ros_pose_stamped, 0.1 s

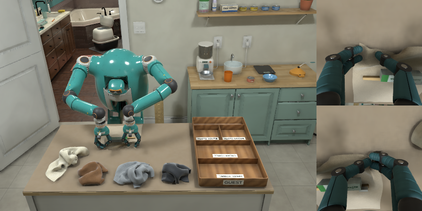R 549 -15 813, 0 0 -100, 8 -100 0, 0, tips 0 -4 137, 12 8 141, -12 8 141. L 526 154 817, 1 0 -100, 9 -100 0, 27, tips 0 21 145, 12 -22 147, -12 -23 146. Base. Camera 1940 464 1878, -87 -9 -48, -8 100 -3
right_pose: {position: {x: 0.5488, y: -0.0153, z: 0.8133}, orientation: {x: 0.999, y: 0.041, z: 0.002, w: 0.002}}
right_gripper: {position: 0.0000}
right_thumb: {thumb_x: 0.0000, thumb_y: -0.0038, thumb_z: 0.1374}
right_index: {index_x: 0.0115, index_y: 0.0080, index_z: 0.1413}
right_middle: {middle_x: -0.0115, middle_y: 0.0079, middle_z: 0.1412}
left_pose: {position: {x: 0.5261, y: 0.1545, z: 0.8170}, orientation: {x: -0.999, y: -0.045, z: -0.004, w: 0.001}}
left_gripper: {position: 0.0268}
left_thumb: {thumb_x: 0.0000, thumb_y: 0.0214, thumb_z: 0.1454}
left_index: {index_x: 0.0115, index_y: -0.0223, index_z: 0.1466}
left_middle: {middle_x: -0.0115, middle_y: -0.0227, middle_z: 0.1463}
base: {forward: 0.0000, left: 0.0000, turn_left: 0.000}

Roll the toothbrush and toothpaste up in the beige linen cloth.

right_pose: {position: {x: 0.5492, y: -0.0145, z: 0.8138}, orientation: {x: 0.999, y: 0.041, z: 0.002, w: 0.001}}
right_thumb: {thumb_x: 0.0000, thumb_y: -0.0008, thumb_z: 0.1384}
right_index: {index_x: 0.0115, index_y: 0.0030, index_z: 0.1414}
right_middle: {middle_x: -0.0115, middle_y: 0.0029, middle_z: 0.1411}
left_pose: {position: {x: 0.5260, y: 0.1527, z: 0.8147}, orientation: {x: -0.999, y: -0.044, z: -0.003, w: -0.001}}
left_gripper: {position: 0.0185}
left_thumb: {thumb_x: 0.0000, thumb_y: 0.0163, thumb_z: 0.1454}
left_index: {index_x: 0.0115, index_y: -0.0173, index_z: 0.1466}
left_middle: {middle_x: -0.0115, middle_y: -0.0191, middle_z: 0.1460}
